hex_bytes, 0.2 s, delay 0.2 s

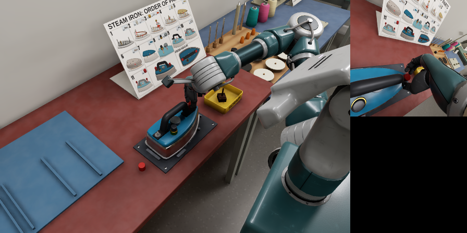R 55 601 632, 0 100 -1, -14 1 99, 28, tips 15 25 124, 23 68 125, 7 68 125, -10 40 63, -22 40 58. Base. Camera 707, 0 72 69, 100 0 0

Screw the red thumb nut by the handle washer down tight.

8067F98037FF801626B648008008008008008008008008008007FF8107FC80180D800800800
